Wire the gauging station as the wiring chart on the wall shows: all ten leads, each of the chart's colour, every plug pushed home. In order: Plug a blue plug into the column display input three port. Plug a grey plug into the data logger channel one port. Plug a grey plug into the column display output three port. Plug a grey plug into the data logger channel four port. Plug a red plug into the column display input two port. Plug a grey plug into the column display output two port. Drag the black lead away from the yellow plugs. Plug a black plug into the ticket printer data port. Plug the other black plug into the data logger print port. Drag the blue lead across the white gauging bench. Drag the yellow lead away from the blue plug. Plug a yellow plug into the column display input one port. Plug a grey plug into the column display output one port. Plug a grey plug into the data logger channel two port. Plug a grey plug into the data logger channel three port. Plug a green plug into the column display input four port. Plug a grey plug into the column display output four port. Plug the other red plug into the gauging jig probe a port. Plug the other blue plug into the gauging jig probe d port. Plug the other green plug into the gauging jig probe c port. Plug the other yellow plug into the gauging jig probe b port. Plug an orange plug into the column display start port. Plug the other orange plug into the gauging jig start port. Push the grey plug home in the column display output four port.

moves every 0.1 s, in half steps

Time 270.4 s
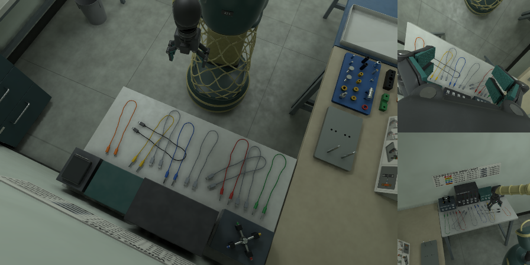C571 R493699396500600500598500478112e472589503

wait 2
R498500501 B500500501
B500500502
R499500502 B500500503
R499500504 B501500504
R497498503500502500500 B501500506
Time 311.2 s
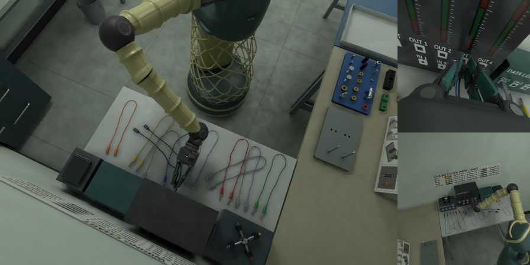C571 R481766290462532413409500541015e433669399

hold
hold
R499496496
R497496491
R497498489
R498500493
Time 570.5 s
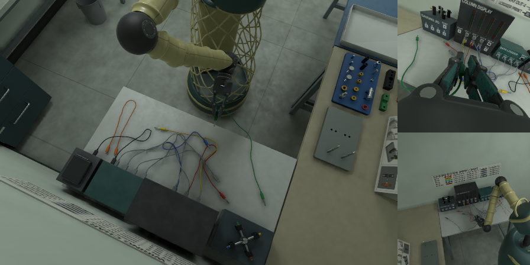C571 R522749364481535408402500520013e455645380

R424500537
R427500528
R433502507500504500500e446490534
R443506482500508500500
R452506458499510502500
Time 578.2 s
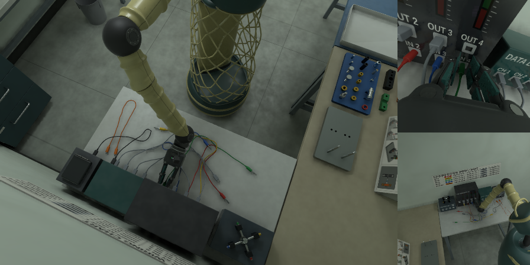C571 R466778291462535414408500540028e443655385

hold
R504494507e505492497
R509488517
R515480527
R518474537
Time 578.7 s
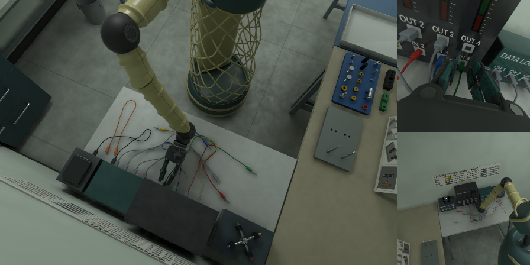C571 R468775295462535414408500540028e442653385

R515476532
R508488515
hold
hold
hold
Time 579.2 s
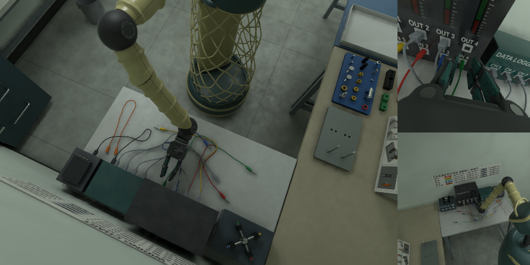C571 R470773298462535414408500540028e441651386

R511474520
R524448539
R531428549
R533424550
R540442533502492501500e486458519
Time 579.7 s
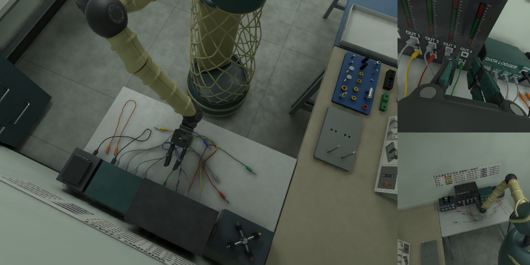C571 R476758308463535414408500540028e435642391

R546466514504482501500
R551486499506476502500
R553494491508474500500
R554500489508472500500
R554500489508472500500
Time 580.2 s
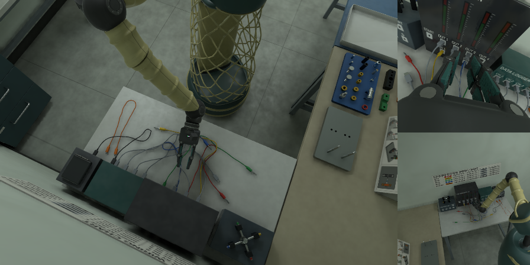C571 R490756307483541410402497517028e435636392

R554500489508472500500
R554500489508472500500e509482499
R552500489509470499500
R554498489509470499500
R553498491508472500500
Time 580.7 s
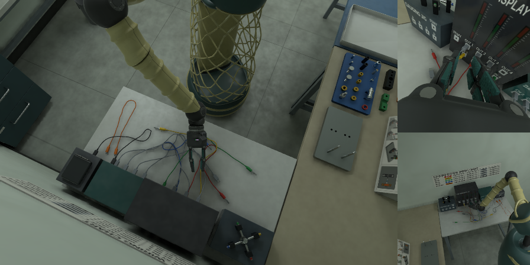C571 R504756304506548412400497491028e437633392

R553500491508472500500
R550500492509474499500e509490497
R547498491508474500500
R544498493506476500500
R544498494506476500500
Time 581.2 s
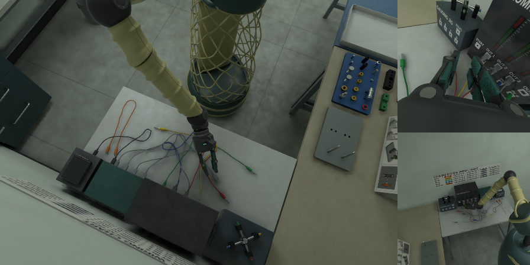C571 R517756302526553420405498468028e440631391

R540498493506478500500
R538500493506480500500
R533510495506482500500
R525518495504484499500
R512532495
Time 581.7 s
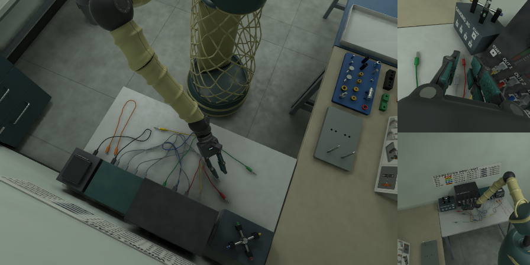C571 R525759300538557428412500453028e441633389

R504542495e506536487
R499548496
R499546496
R499542498
R499538498
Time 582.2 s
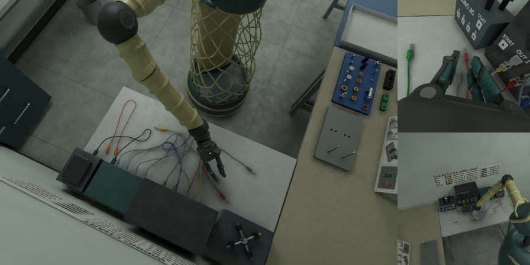C571 R525771299539557428412500453028e443643386

R499532498
R500528500
R500524500
R498522499
R500512500
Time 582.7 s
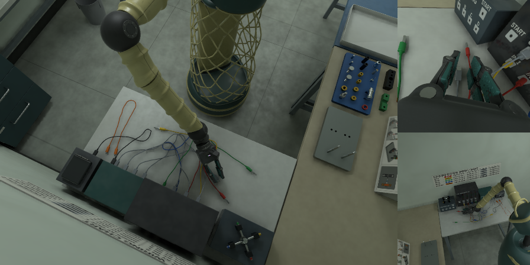C571 R524779298539557428412500453028e443650385

hold
hold
hold
hold
R502506501500494500496
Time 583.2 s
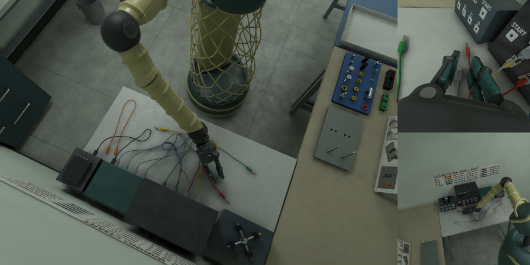C571 R525779298539557428412500452028e443651385

R500514500500490500500e491516503
R498518501500488500500
R499514502500490500500
R499510504500494500500
hold
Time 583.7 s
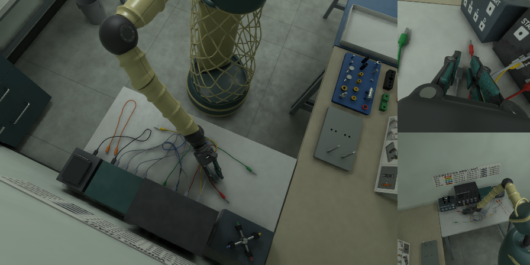C571 R524782298545557431416500446024e440656386

hold
hold
R502500501
hold
R502504501
R503510503
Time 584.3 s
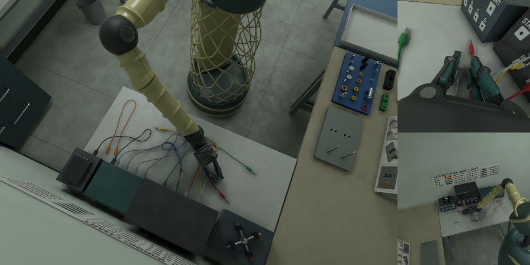C571 R524783298545557431416500446024e440656386

R503514503
R501512502
R500510500
R502508501
R502506501
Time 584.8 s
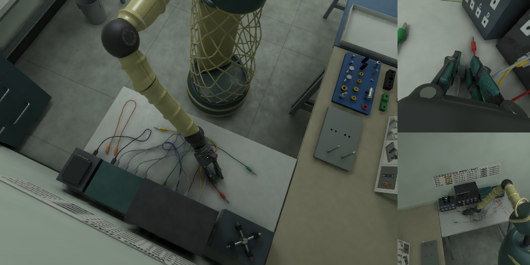C571 R525786298545557431416500445024e441659386

hold
R502500501500500500490
R500500500500500500490
R500500500500500500490
R502500501500500500492
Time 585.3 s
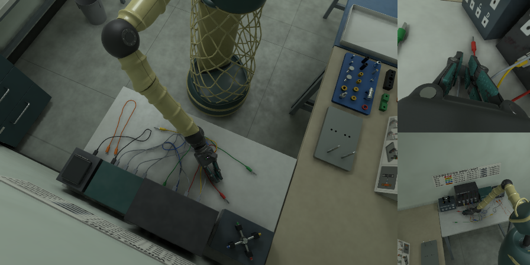C571 R525786298545557431416500445016e440659386

hold
hold
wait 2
R502490501
R502480501502504501500
R504482501500512500500
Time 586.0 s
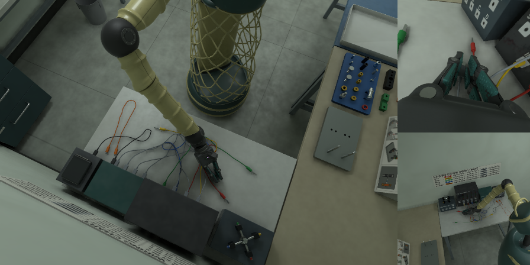C571 R525784298544557431416500446015e441657386

R508490502500520500500
R510498503500526500500
R510500501499528502500
R508498500499530502500e561480473
R508498502499532502500
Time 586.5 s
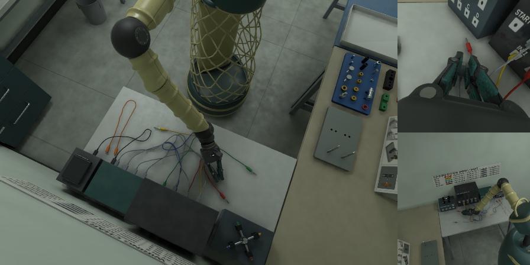C571 R526783299528557423406500466015e452652380

R510498503500530500500
R510500503500530500500
R508500502502530501500
R508500502501532502500e556494482
R510500503499530502500
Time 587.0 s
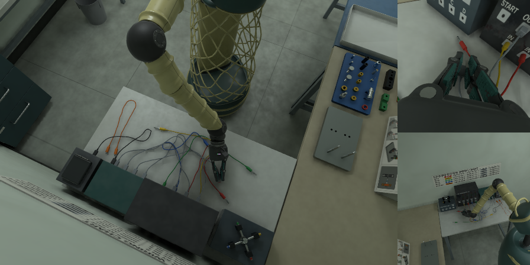C571 R528783299506558419400500493015e465650376

R510498503499530502500
R510498503500530500500
R509500505500530500500
R509500505500528500500e545504489
R510498503500526500500
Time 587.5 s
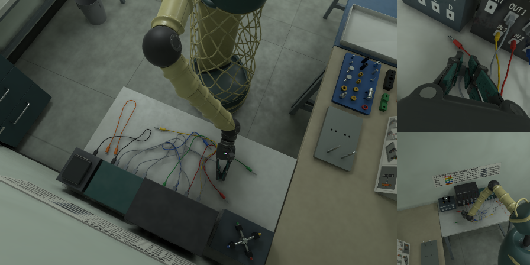C571 R530783300484558420402500520015e476651373

R508496502499524502500
R506496502499522502500
R506500502500522500500
R506502502500520500500
R504502501500516500500
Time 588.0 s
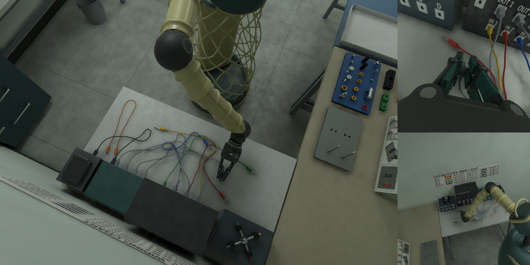C571 R532783300468558425408500539015e484654371

R502502501500512500500
R498506501500508500500
R496510501
R496512499
R496510499
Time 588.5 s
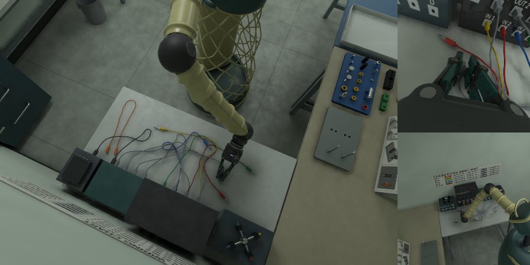C571 R531786300463558427411500545015e486656370

hold
R499500502
hold
hold
hold
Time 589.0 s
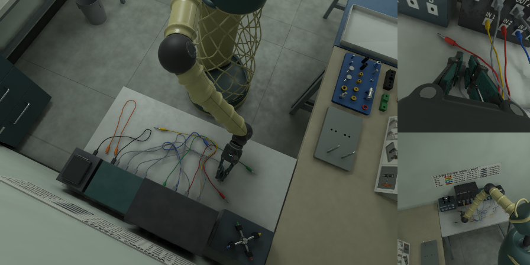C571 R531786300463558427411500545015e485657370

hold
hold
R502500501500500500514
R502500501500500500505
hold
R500500500
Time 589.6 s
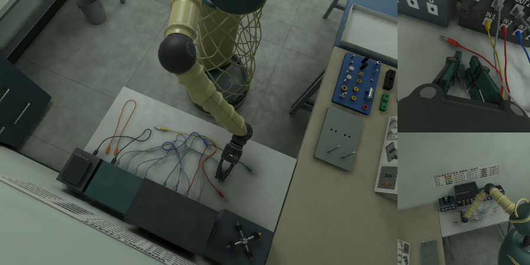C571 R531786300463558427411500545020e485657370

hold
R501500502493500504500
R503500505485500508500
R506500508480500511500
R506502508476500511500
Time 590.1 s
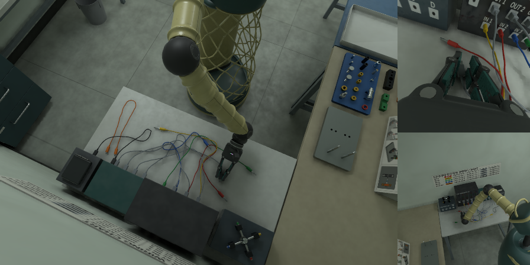C571 R531786301461549422411500545020e489659370

R506502508476500511500
R506500508480500511500
R503500505488500507500
R501500502
hold
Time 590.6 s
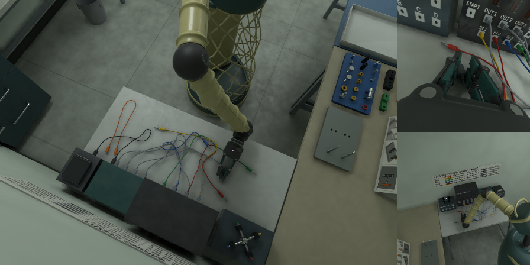C571 R532786302458534416410500545020e496664369

hold
R500500500500492500500
R500500500500484500490
R500500500500486500487
hold
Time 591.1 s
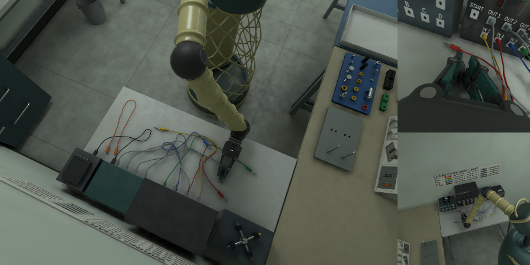C571 R532786302465534413407500538015e494663369

hold
hold
hold
R500500500502500501514
R500500500502500501504
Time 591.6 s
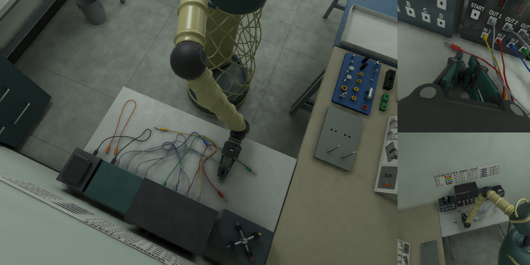C571 R532787302465534413407500537020e494663369

R502500501500500500500
hold
R499500502
hold
R499500498
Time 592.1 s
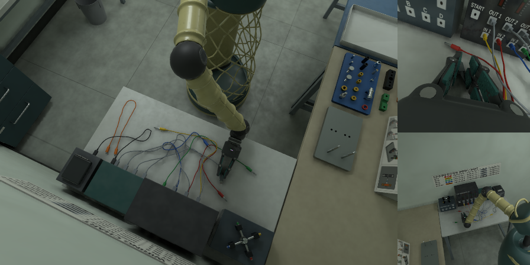C571 R532787302465534413407500537019e494663369

R498500493
R499500491500500500488
R499500496
hold
hold
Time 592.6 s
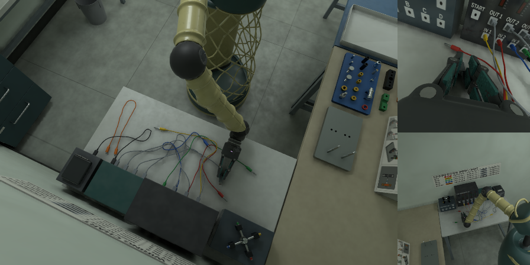C571 R532787301465534413407500537016e494663369

hold
hold
hold
hold
hold
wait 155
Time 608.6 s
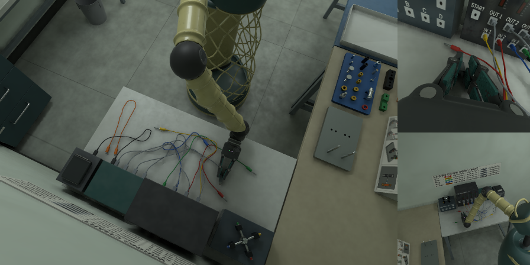C571 R532787301465534413407500537016e494663369

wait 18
R500500500500500500515
R500500500500500500513
hold
hold
hold
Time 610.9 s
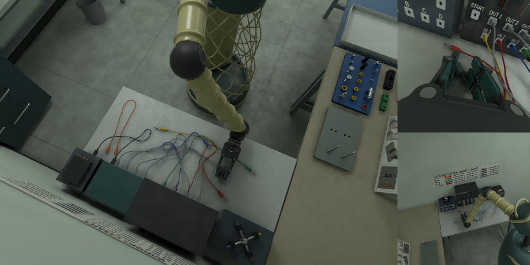C571 R532787301465534413407500537029e494663369

hold
R500498500502492501500
R500498500502482499500
R498498499502474499500
R496496499502470499500e476476503
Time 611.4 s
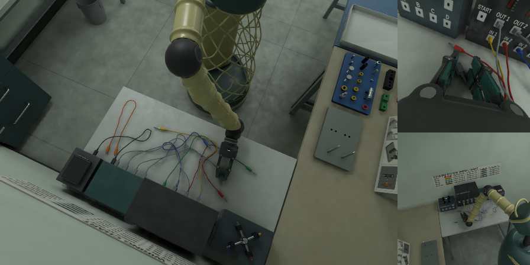C571 R531786301478536409403500523029e490660370

R496496499502470499500
R500498500502468501500
R500500500500468500500
R497498497501468498500e445496510
R497500497500472500500e433508513
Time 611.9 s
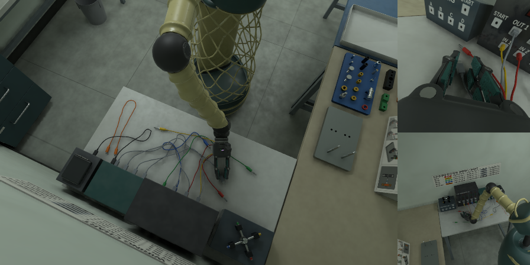C571 R531786300505537407400500495029e481656371

R497502497500478500500
R501502496500484500500
R504500495500488500500
hold
hold
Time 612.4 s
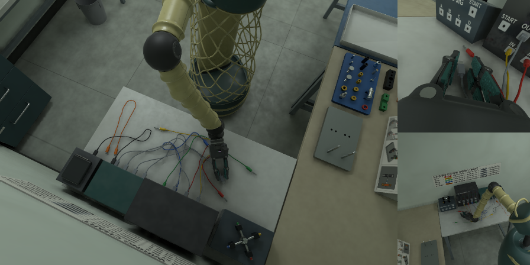C571 R531786300515537408401500484029e474657373

R498500499
hold
R500500500500498500500
R501500496500492500500
R502502494500486500500
